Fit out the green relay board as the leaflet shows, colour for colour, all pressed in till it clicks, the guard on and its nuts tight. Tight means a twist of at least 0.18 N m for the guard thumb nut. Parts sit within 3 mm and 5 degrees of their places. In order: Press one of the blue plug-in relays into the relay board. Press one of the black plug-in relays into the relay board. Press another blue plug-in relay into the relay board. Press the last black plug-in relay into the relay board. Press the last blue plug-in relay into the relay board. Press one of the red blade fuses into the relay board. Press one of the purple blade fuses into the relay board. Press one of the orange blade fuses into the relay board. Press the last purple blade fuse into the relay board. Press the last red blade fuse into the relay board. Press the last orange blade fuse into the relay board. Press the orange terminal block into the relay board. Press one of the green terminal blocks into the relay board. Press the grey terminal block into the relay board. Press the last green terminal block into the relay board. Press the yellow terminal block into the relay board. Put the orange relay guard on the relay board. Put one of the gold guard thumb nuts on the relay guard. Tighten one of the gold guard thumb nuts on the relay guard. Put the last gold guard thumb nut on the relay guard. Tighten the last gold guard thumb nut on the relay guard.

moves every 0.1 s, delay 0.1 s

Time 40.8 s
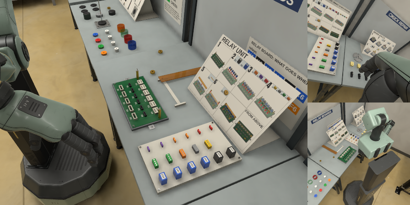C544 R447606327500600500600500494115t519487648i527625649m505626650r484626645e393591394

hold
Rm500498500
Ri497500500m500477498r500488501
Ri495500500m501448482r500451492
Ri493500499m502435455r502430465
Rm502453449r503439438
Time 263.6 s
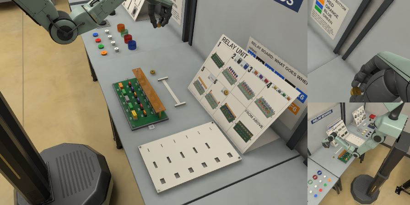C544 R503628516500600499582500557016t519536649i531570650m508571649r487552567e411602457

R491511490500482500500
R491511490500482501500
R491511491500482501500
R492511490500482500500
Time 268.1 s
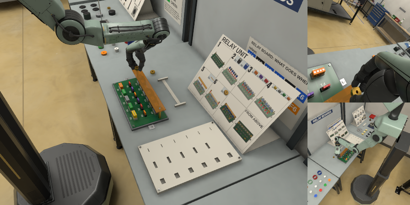C544 R476670488500600500423500564016t519536649i531570650m508572650r487552567e422598449

R500499500500520500500
R500500500500526499500
R500500500500533499500
R500500500501536500500
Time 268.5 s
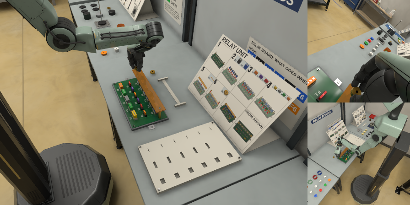C544 R476670488500600499451500587016t519536649i531570650m508572650r487552567e414603445

R501500501501536500500
R501500501500536499500
R501500500500536499500
R500500500500536499500
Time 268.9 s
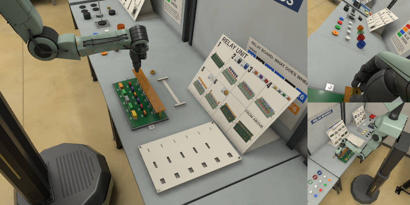C544 R476670488499600500505500600016t519536649i531570650m508571650r487552567e398609440

R501500500500536499500
R501500500500534499500
R501500500500532499500
R501500500500529499500
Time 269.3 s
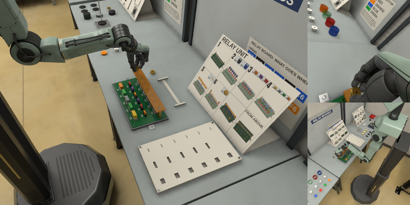C544 R476670488499600500556501583016t520535649i531570650m508571650r487552567e383612438

R501500501500527499500
R501500501500526499500
R501500500500525499500
R501500500500525500500
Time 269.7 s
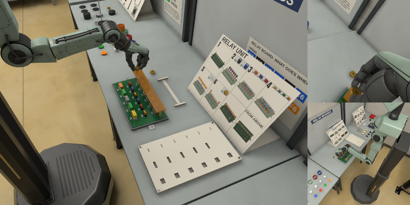C544 R476670488500600500585500553016t520535649i531570650m508571649r487552567e374613436

R501500500500525500500
R501500500500525500500
R501500500500525500500
R501500500500526500500
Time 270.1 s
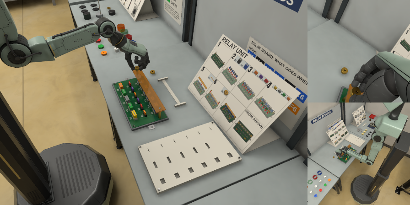C544 R476670488500600500598500522016t520535649i531570650m508571649r487552567e372613435

R501500500499527500500
R501500500499529500500
R501500500500531500500
R501500500500534501500
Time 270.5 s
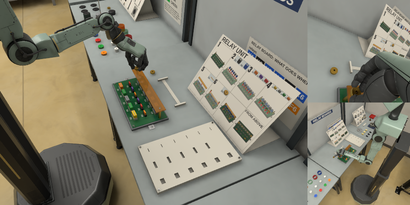C544 R476670488501600501597499474016t519535649i531570650m508571649r487552567e376613438

R501500500499536501500
R501500500499536501500
R501500500500536501500
R501500499500537501500
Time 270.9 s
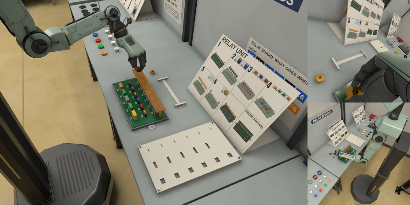C544 R476670488501600501569500428016t519535649i531569650m508571650r487552567e386611447

R501500499499537502500
R501500500499536502500
R501499500500525501500
R501499499500510501500
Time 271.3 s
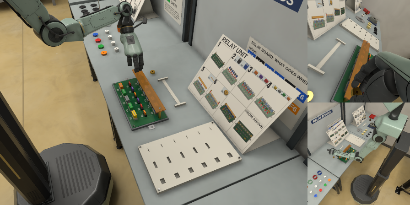C544 R476670487502600500523500403016t518535649i531569650m508572650r487552567e399606459

hold
hold
R501500500500500502500t504512497i499494498m500496498
R501500500500498502500t501503500i500498500m500499500
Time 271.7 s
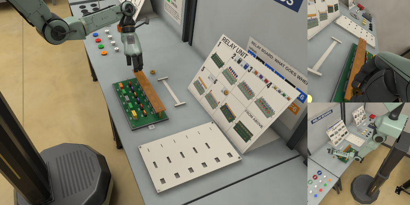C544 R476670487501600500519500402016t518535649i531569650m508571650r487552567e401605461

R500499501500495501500t500499500i500501500m500501500
R499499502500491500500
R499500502500480501500t500499500m500501500
R498500501500468501500t500499500i500500499
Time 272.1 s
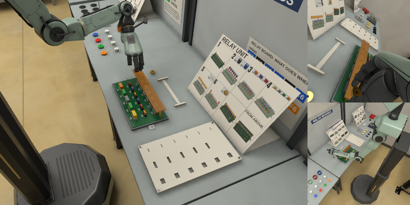C544 R476670488501600500526500403020t518534649i531571650m508574650r487552567e399606460

R498500501500462500500t500496499i500503499m500503499
R498500500501461500500i499509499m500506499r500498504
R499500500501462500500t501499499i499510499m500507499r500497507
R499501499500463499500i499506500m500504500r500497508
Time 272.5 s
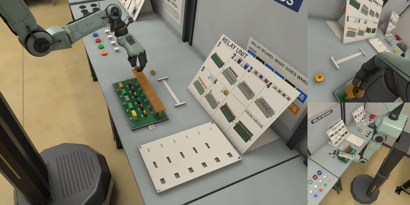C544 R476670488499600500577501436028t518530648i531577649m508578649r487551570e387611449

R499501499500465499500t501502501i500501501m500501501r500499507
R499501499501467500500i500498501r500499505
R499500499501469500500t501501500m500499500
R500500499501472499500r500500502
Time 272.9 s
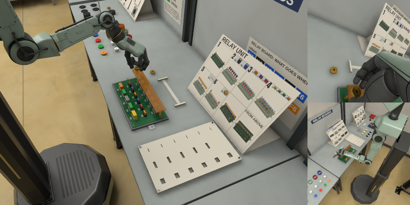C544 R476670488500600500599500484029t519532649i530580650m508581650r487548578e377613439

R500501499501473500500
R499501499500474500500
R500500499500475500500
R500501499501476500500
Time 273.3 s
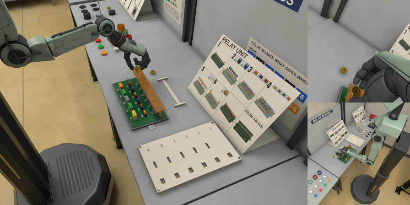C544 R476670488500600499597500525028t519532648i530579650m508580650r487549579e372613435

R500501500501476500500
R500501500500476500500
R500500499500475500500
R500500499500474500500
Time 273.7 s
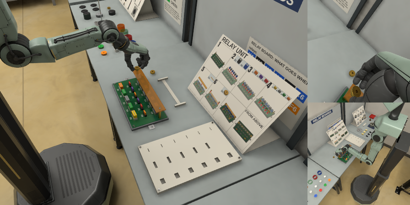C544 R476670488500600500584500555028t519532648i530579650m508580650r487549580e373613436

R501500500500474501500
R501500500500473501500
R501500500500470500500
R500500499500467500500
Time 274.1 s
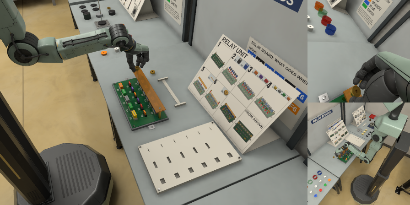C544 R476670488501600500550500587028t519532648i530579650m508580650r487549580e380613437

R500500499500464501500
R501500500500463501500
R501500500499462501500
R501500500499462501500
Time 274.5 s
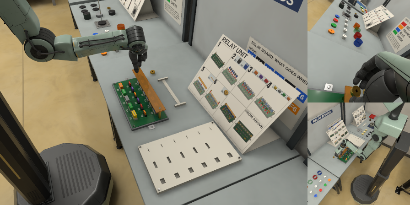C544 R476670487501600501497500600028t519532648i530579650m508580650r487549580e395610440

R501499500499462501500
R500499500499462501500
R500500500499462501500
R500500500499462501500
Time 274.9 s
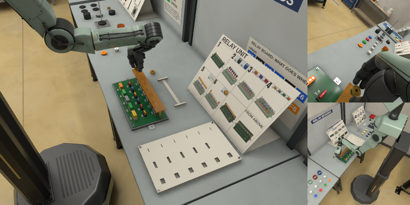C544 R476670487501600501442500581028t519532648i530579650m508580650r487549580e413604444

R500499501499472501500
R500499501499488501500
hold
R499499499499500500500
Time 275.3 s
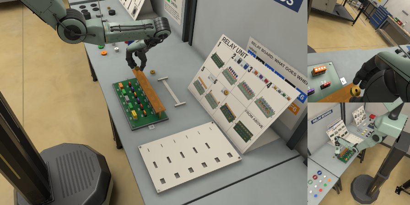C544 R477670488500600501418500558028t519532648i530579650m508580650r487549580e423598450

hold
Ri500499500
R500501500t500503500i500496500m500497500
R500502500500501500500t500504500i500495500m500495500
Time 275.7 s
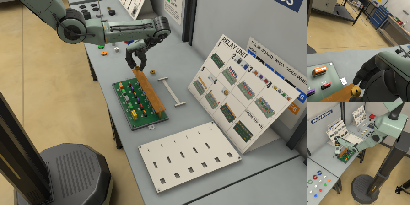C544 R476670488500600500419500558028t519532648i530579650m508580650r487549580e423598450

R500501500500502500500t500504500i500495500
R500500500500502500500t500504500m500495500
R500500500500512500500t500504500i500500499m500495500
R500500499500527500500t500499500i500498499m500499500
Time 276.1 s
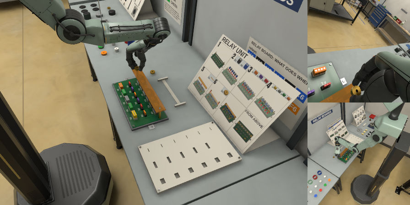C544 R476670488500600500421500562020t519536649i531575650m508575650r487549580e423598450

R500500499500536500500t501505499i499495499m500498499r500500499
R499500499500539500500t502511497i499492498m500495497r500500496
R500500499500539499500t502515496i499491498m500493497
R500501500500539499500r500500496
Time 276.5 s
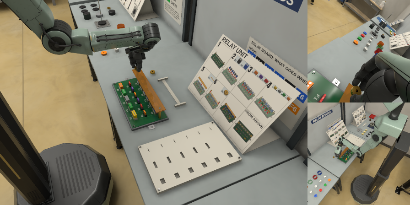C544 R476670487500600499465500594018t519538648i531574650m508574650r487549577e411605444

R500500500501539499500i499491498m499492497r500500497
R499500500501538499500t502514496r500500497
R499500500500537499500r500500497
R500500500500535500500m500494498r500501497
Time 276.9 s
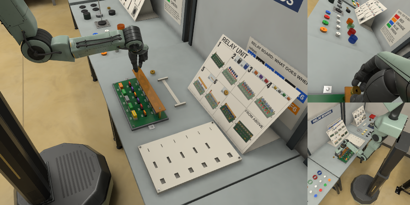C544 R476670487500600500523500597016t519538648i532573650m507573650r487549573e392611439

R500500500500533499500
R499500500500530499500r500501497
R499500500500528499500
R500500501500527499500
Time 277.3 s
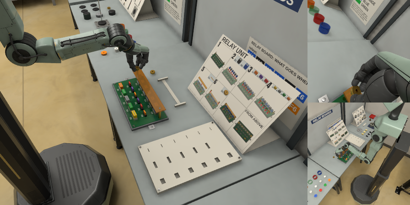C544 R476670487499600500567500574016t519538648i532573650m508573650r487550570e379613437

R500500501500525499500i498491497r500501498
R500500501500524500500
R500500501499525500500
R500500501499525500500
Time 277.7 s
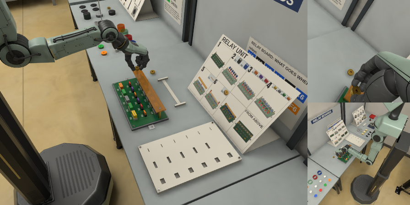C544 R476670487500600501590500543016t518538648i532573650m508573650r487551567e372613435

R500500501500524500500
R500500501500525500500
R500500501499526500500
R500500501499527500500
